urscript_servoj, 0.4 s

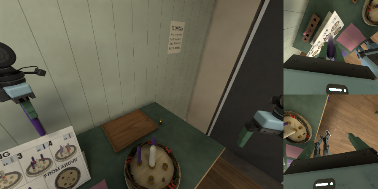R joints 117 80 -90 122 -77 104 -119, 326 -391 352, 0 0 -100, -30 -96 0, 110. L joints 133 65 -105 97 106 -104 2, 417 407 415, -1 0 -100, -51 -86 0, 21. Torso joints 512. Base. Head 0 29. Camera 110 0 665, 88 0 -48, 0 -100 0
servoj([2.0483, 1.3987, -1.5750, 2.1309, -1.3499, 1.8069, -2.0821]) # right
rq_move(0) # right
servoj([2.3150, 1.1280, -1.8350, 1.6908, 1.8547, -1.8206, 0.0306]) # left
rq_move(206) # left
set_torso([0.512])
set_base([0.000, 0.000, 0.0000])
set_head([0.0004, 0.5011])

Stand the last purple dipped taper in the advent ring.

servoj([2.0621, 1.4045, -1.5639, 2.1383, -1.3431, 1.8149, -2.0784]) # right
servoj([2.3105, 0.9890, -1.8363, 1.8219, 1.9306, -1.7117, 0.2346]) # left
rq_move(255) # left
set_torso([0.510])
set_head([0.0004, 0.4992])
